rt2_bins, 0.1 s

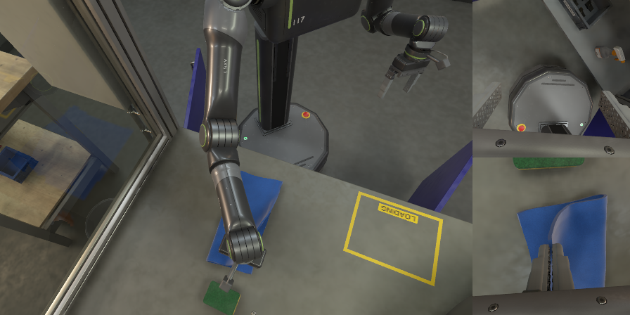R 589 -440 809, -10 -9 -99, -68 -72 14, 3. L 305 236 853, 19 -26 -95, 3 -96 27, 110. Camera 739 -429 1666, -46 9 -88, 37 93 -9

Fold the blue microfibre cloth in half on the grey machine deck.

0 125 125 130 129 125 128 244 128 128 128 128 128 128 0
